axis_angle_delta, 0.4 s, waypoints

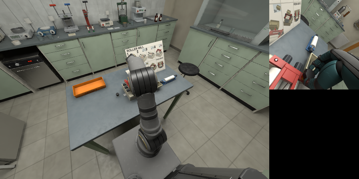R 448 -217 141, 0 0 -100, -21 -98 0, 20, tips 12 22 104, 18 55 105, 3 53 105. Base. Head -29 50. Camera 7 121 641, 56 -32 -76, -49 -87 0

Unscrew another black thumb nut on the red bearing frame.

position: 0.0 0.1 -0.1; rotation: 0.01 -0.01 1.00 54.1; gripper: 0.5; thumb: 0.1 1.5 -0.4; index: -0.1 -0.9 -0.3; middle: 0.1 -0.3 -0.1
base: 0.0 0.0 0.0
head: 0.1 -0.1
